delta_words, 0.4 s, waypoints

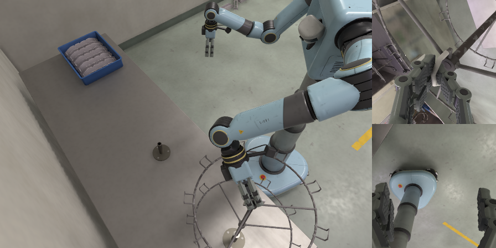R 95 968 1175, 0 100 0, 12 0 99, 104. L 162 735 229, 38 71 -60, 3 64 77, 0. Camera 1268, -3 82 57, 100 4 0

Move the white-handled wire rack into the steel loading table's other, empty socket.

R away 1 tipaway 0 L right 1 tipaway 0 open 16
